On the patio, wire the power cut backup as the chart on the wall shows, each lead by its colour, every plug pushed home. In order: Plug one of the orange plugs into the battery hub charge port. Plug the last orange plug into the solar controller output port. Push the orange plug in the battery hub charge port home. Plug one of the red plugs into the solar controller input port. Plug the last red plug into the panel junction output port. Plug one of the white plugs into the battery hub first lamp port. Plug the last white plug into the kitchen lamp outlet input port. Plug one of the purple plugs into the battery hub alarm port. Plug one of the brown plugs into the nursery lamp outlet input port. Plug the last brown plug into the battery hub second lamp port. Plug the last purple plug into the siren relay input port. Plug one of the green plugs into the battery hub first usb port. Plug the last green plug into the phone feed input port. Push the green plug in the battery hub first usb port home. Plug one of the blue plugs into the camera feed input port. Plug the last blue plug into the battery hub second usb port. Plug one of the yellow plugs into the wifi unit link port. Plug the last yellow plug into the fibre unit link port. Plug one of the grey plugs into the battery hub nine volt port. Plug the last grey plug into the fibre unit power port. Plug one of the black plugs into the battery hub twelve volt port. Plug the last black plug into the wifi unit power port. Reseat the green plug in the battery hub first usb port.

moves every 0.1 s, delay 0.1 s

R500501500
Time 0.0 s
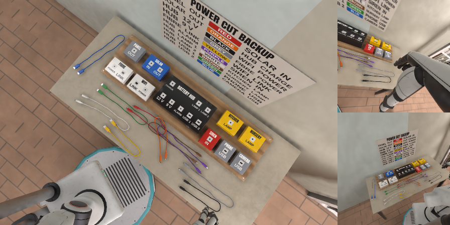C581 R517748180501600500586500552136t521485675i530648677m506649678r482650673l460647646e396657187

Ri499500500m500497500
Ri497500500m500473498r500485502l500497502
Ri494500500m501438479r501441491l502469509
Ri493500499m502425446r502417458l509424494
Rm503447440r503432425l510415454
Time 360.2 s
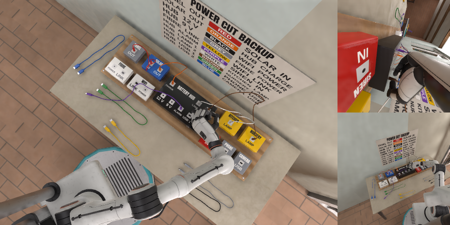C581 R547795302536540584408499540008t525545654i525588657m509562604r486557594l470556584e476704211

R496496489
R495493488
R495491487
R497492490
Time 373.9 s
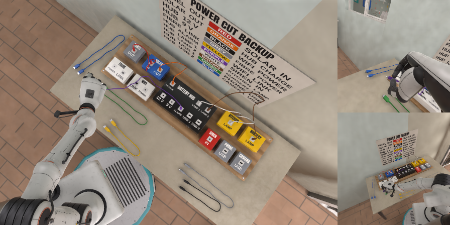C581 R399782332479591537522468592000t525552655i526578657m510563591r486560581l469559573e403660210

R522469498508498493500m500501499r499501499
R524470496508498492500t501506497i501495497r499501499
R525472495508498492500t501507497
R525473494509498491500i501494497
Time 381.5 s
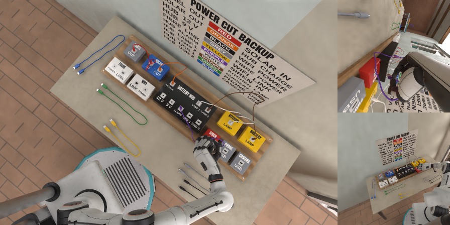C581 R549789267544540580413498549000t525552655i526578657m510564589r486561580l468559573e473693193

hold
hold
hold
R499502500
R499503500
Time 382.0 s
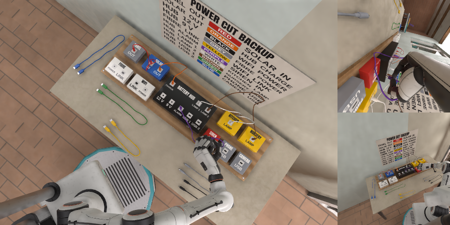C581 R549789267545540580413498549000t525552654i526578657m510563590r486561581l469559573e473693193

R499506499500500499500
R500508499501500499500
R500510499501500499500
R500511499501501498500
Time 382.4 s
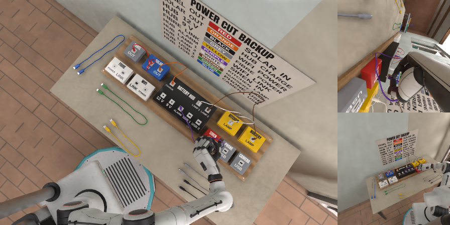C581 R549791267545539580413499549000t525552654i526578657m510563590r486561581l469559573e473694193

R499512500501501498500
R499513500501500498500
R499512500
R500509500501500499500
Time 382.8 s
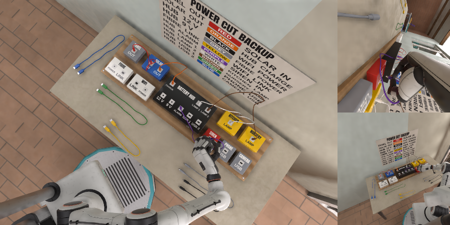C581 R550796267546537581413500550000t525552654i526578657m510563590r486561581l469559573e475697193

R500506500
R499505499
hold
hold
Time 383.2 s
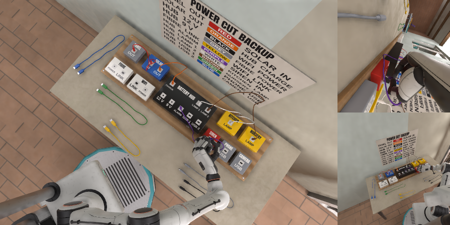C581 R550798267547535581413501550000t525552654i526578657m510563590r486561581l469559573e476699193

hold
R500501501
R500502501
R500502501
R500502501
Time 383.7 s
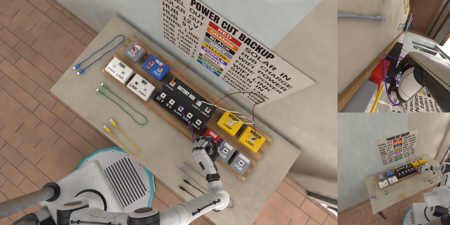C581 R550799267547536581413501550000t525552654i526578657m510563590r486561581l469559573e477699193

R500502501
hold
R499502500
hold
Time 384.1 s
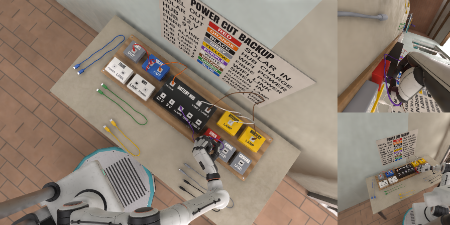C581 R550799267547536581413501550000t525552654i526578657m510563590r486561581l469559573e477699193

R499502500
R500502500
hold
R500502500
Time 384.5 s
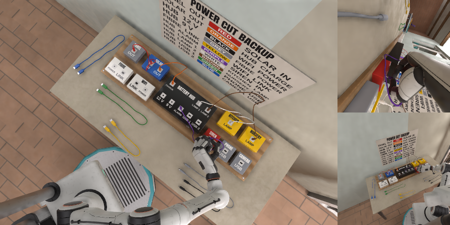C581 R550800267547536581413501550000t525552654i526578657m510563590r486561581l469559573e477699193

R499502500
R499503500
hold
R499503500i501496498m500500501
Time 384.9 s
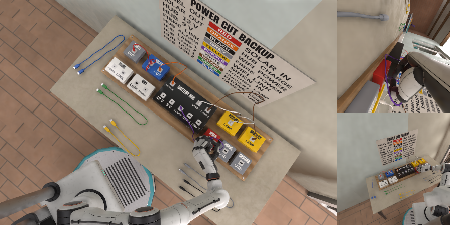C581 R550800267547536581413501550000t525552654i526578657m510563590r486561581l469559573e477700193

Rt501505498i501495497m499500500
R499503500t501506498r500500499l501500500
R499500500t501507497i501493496m500501499l501500499
hold
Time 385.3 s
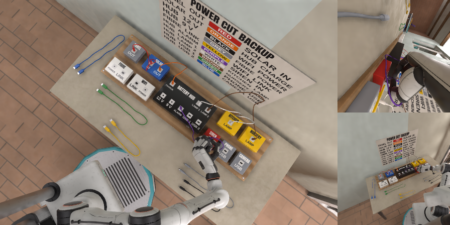C581 R550800267547536581413501550000t525552654i526578657m509563591r486561581l469559573e477700193

Rm500500499
R500501500i501494497m500500499r499501499
hold
hold
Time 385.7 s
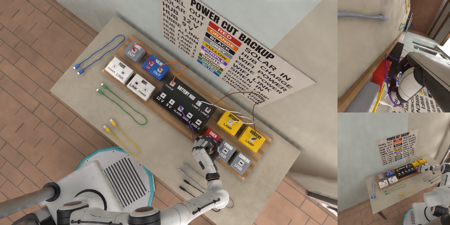C581 R550800267547536581413501550000t525552654i526578657m509564589r486561580l469559572e477700193

Rt501505498i501496498r500500499l500501500
R499502499
R499503499
R499504498
Rt501507497i501494497
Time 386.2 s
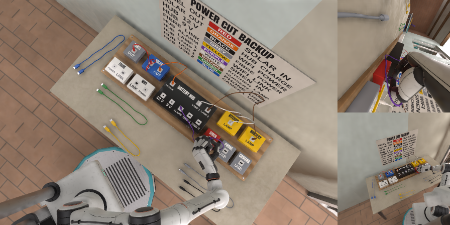C581 R550800267547536581413501550000t525552654i526578657m509564589r485561579l468560572e477700193

Ri501493496
R500503499t501509496i501492496
Ri502491495
Rt502511495i502490495
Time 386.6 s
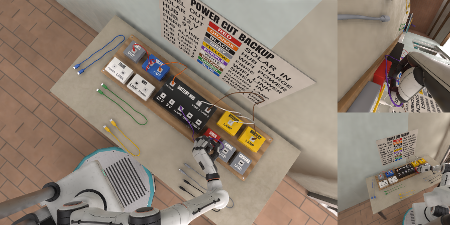C581 R550801267547536581413501550000t525552654i526578657m509564589r485561579l468560572e477700193

R499503500
hold
hold
Rt502512494i502489493
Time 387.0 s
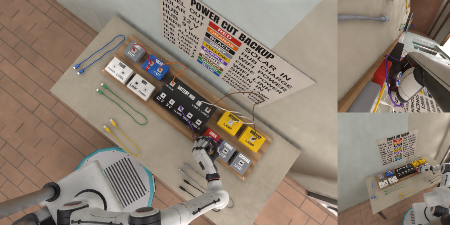C581 R550801267547536581413501550000t525553654i526578657m509564589r485561579l468560572e477700193

R499504500t503514493i503487492
R499505500i503486492
R499506499
Rt503514493
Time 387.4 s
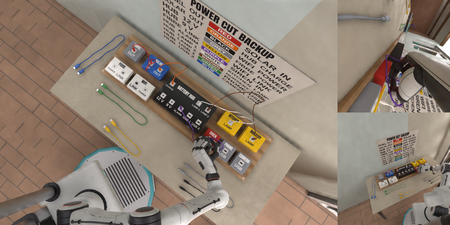C581 R550801267547536581413501550000t524553654i527578657m509564589r485561579l468560572e477700193

R500505499
hold
R499506499
hold
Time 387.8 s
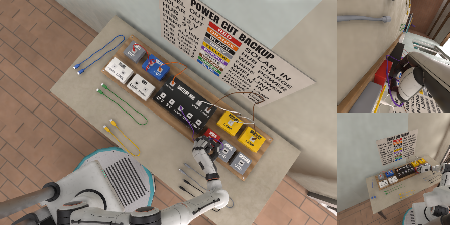C581 R550801267547535581413501550000t524553654i527578657m509564589r485561579l468560572e478701193

hold
R500506499
hold
hold
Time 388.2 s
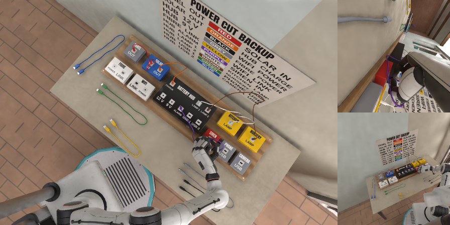C581 R550802267547536581413501550000t524553654i527578657m509564589r485561579l468560572e478701193

hold
R500505500
hold
hold
R499504499
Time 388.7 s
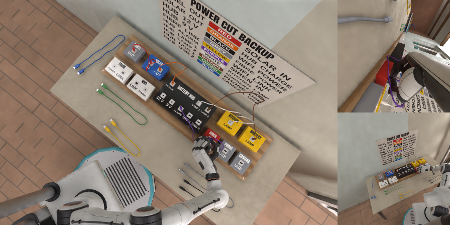C581 R550802267547536581413501550000t524553654i527578657m509564589r485561579l468560572e478701193

hold
Rt503515493i503484491
R500501500i503485491
Rt502509495i500490493m500499504r500499502l501499502
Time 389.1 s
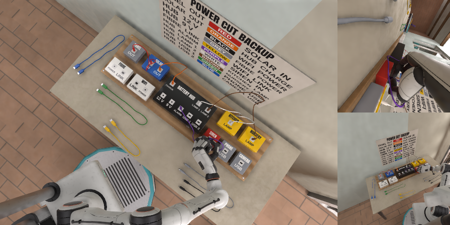C581 R550802267547536581413501550000t524553654i528578657m509564589r485561579l468560572e478701193

Rt501500499i494501497m500497510r500498506l502497507
Rt501493500i493509499m500499510r501495510l502495509
Rt501492501i497510500m500500509r500497510l501498509
Rt500493501m500500503l500499505
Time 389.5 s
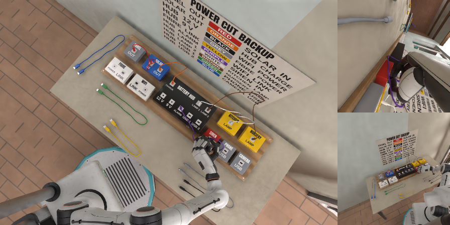C581 R550802267547536581413500550000t524552654i526581656m509562598r486558586l470556579e478701193

Rt500498500m499500503r500500503
Rm499500503r500500502l500500502
hold
R499501499i500499500m500500503
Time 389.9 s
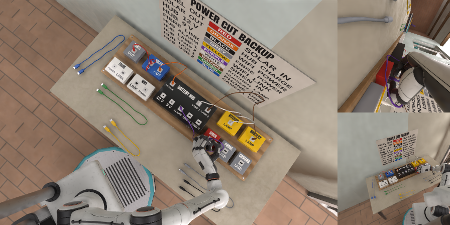C581 R550802267547536581413501550008t524546654i525589657m509562604r486557593l470555584e478701193

R499501498
R498499496m500500501
R497498494
R495498493
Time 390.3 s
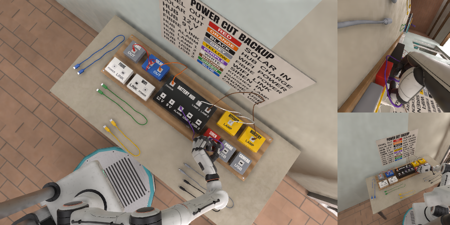C581 R549802266547536581413501550008t524546654i525588657m509561605r486557593l470555585e478701193

R494499491
R492498488
R491496485
R489496482
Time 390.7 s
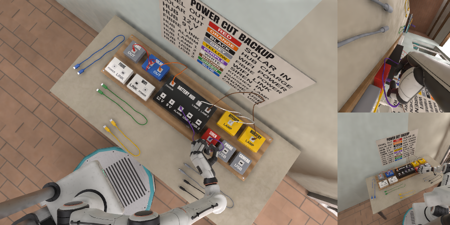C581 R547800261547536581413501550008t524546654i525588657m509561605r486557593l470555585e476698191

R489496481
R489494482
R489494484
R493496491
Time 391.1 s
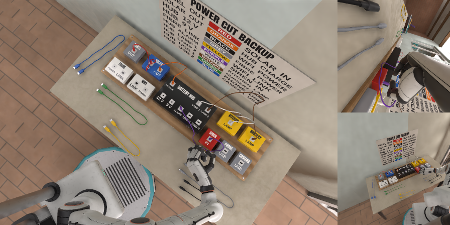C581 R542798253547535581413501550008t524546654i525588657m509561605r486557593l470555585e474694187

hold
hold
hold
R496498501501501501500t500499500i500501499
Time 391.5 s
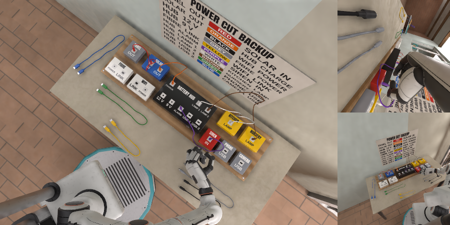C581 R541797252547536581413501550008t524546654i525588657m509561605r486557593l470555585e472692185

R492492503501503502500
R486484505501507504500i500501500
R481476507502509506500t500499500
R477471508503510506500
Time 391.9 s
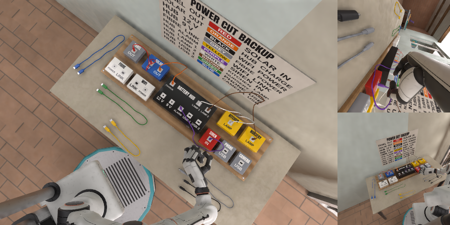C581 R537792253551537578417496556009t524545654i525589656m509561605r486557593l470555585e469687186

R475470510503511507500
R474475514503510508500
R474480518503509508500
R472486523503509509500
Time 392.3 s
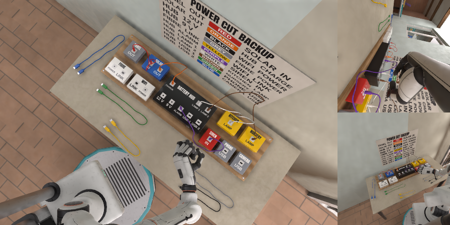C581 R527780258559540570429485569010t524544654i525589657m509561605r486557593l470555585e454674188

R469490528503508510500
R468493531503507510500
R469494530503507510500
R468495531503506510500
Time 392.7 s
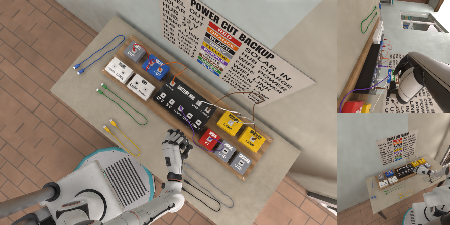C581 R514775270561547563442473577010t524544654i525589657m509561605r486557593l470555585e441666193

R468496531503505509500
R469496531503504509500
R469495530503504509500
R470495529503504509500
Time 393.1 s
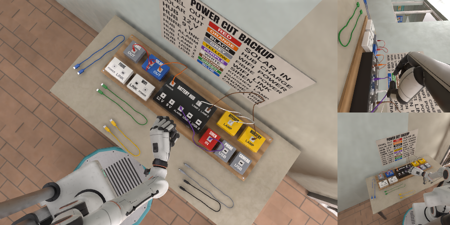C581 R500773284559554559454462580010t524544654i525589657m509561605r486557593l470555585e430662197

R469495528503503509500
R468496528503503510500
R469498526503503511500
R469502524502503511500
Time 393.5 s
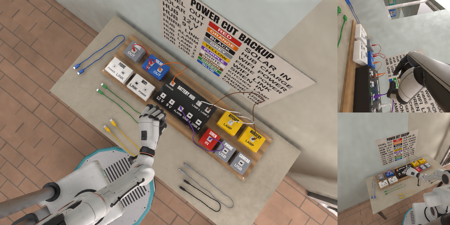C581 R486771296554561557466454582010t524544654i525589657m509561605r486557593l470555585e420660198

R469505521502504511500
R466507520501505513500
R464509519500505515500
R463510519500505516500
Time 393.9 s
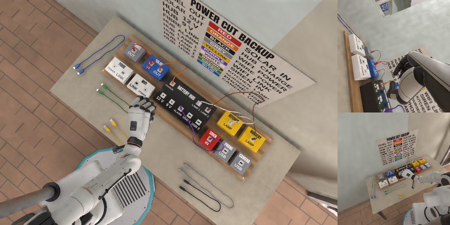C581 R472774304546570554482448583010t524544654i525589657m509561605r486557593l470555585e415659199

R464510518500505516500
R463510518500505515500
R464509518500505516500
R464509517499505516500
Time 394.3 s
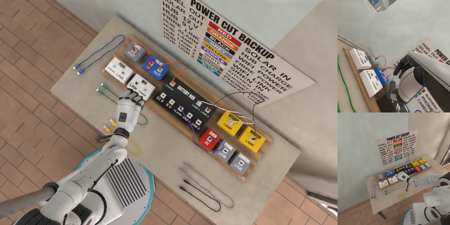C581 R455779312533580550502447585010t524544654i525589657m509561605r486557593l470555585e411659201

R464509518499506516500
R464509518499506516500
R465509517498506517500
R466510515498506517500
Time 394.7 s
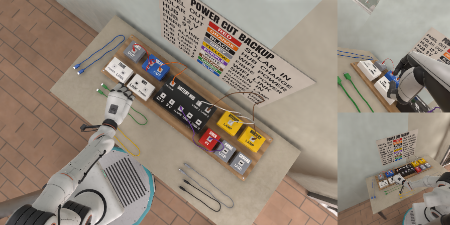C581 R439782320516587546523452584010t524544654i525589657m509561605r486557593l470555585e408659204

R467512514498506516500
R468517511497506515500
R469520508496506514500
R470522504495505513500
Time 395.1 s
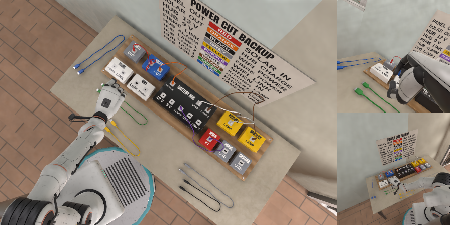C581 R423789325499591541542463583010t524544654i525589657m509561605r486557593l470555585e406660209

R471524501494504512500
R472526500494504511500
R471527500494505511500
R472525500494505511500
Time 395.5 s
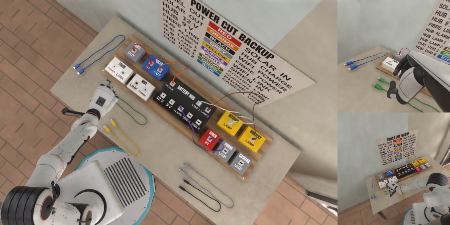C581 R410799326485593533553479582010t524544654i525589657m509561605r486557593l470555585e403662217

R475521500495504510500
R482515499496503507500
R489510499497502504500
R495505499
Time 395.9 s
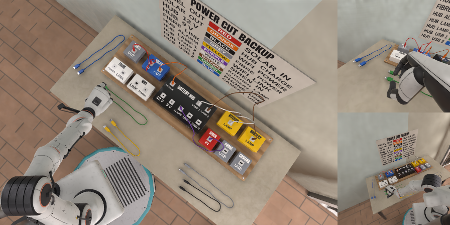C581 R400807326475593528560492579010t524544654i525589657m509561605r486557593l470555585e401665224

R498502499500500501500
hold
hold
hold
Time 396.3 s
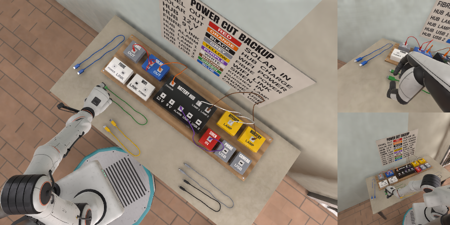C581 R399808326474593527561494579010t524544654i525589657m509561605r486557593l470555585e400666224

hold
R501501500
hold
R501502499
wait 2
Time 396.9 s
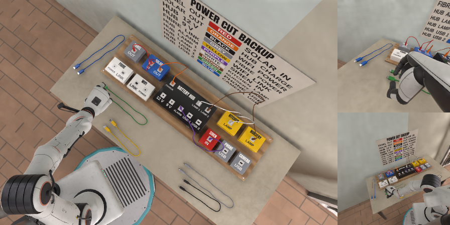C581 R399808326474593527560493579010t524544654i525589657m509561605r486557593l470555585e400666224

hold
R501502500
R501504502
R502506503
R503509504500499500500
